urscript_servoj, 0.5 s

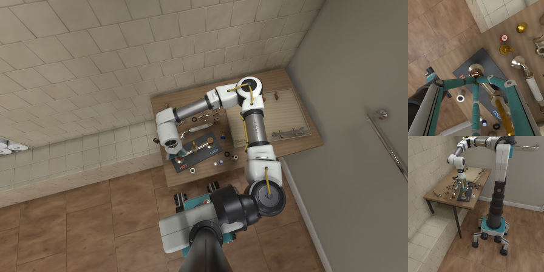R joints 91 21 -103 111 -96 78 -28, 363 33 870, 0 0 -100, 49 -87 0, 3, tips 0 -8 199, 7 4 199, -7 4 199. Torso joints 366. Base. Camera 56 -22 1865, 34 -11 -93, -30 -95 0
servoj([1.5870, 0.3664, -1.8044, 1.9431, -1.6758, 1.3554, -0.4939])
rq_move(250)
set_thumb([0.000, -0.008, 0.199])
set_index([0.007, 0.004, 0.199])
set_middle([-0.007, 0.004, 0.199])
set_torso([0.366])
set_base([0.000, 0.000, 0.0000])

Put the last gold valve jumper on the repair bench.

servoj([1.5990, 0.3175, -1.7750, 1.8216, -1.6260, 1.3818, -0.5741])
rq_move(255)
set_thumb([0.000, -0.001, 0.196])
set_index([-0.003, -0.002, 0.195])
set_middle([0.003, -0.002, 0.194])
set_base([0.000, 0.000, -0.0001])
